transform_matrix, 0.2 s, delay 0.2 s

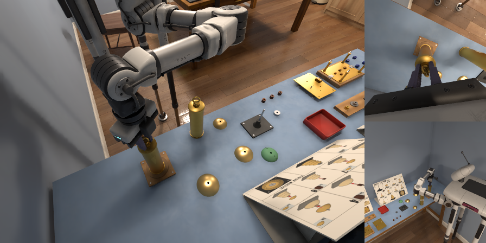R 642 -246 192, 0 0 -100, -40 92 0, 20. Base. Camera 918 -294 618, -50 32 -81, 61 79 -7
matrix: -0.915 -0.403 0.000 0.642 -0.403 0.915 -0.003 -0.246 0.001 -0.002 -1.000 0.192; gripper: 0.020
base: 0.000 0.000 0.000

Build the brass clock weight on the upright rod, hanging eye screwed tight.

matrix: -0.918 -0.396 0.000 0.642 -0.396 0.918 -0.002 -0.246 0.001 -0.002 -1.000 0.192; gripper: 0.042
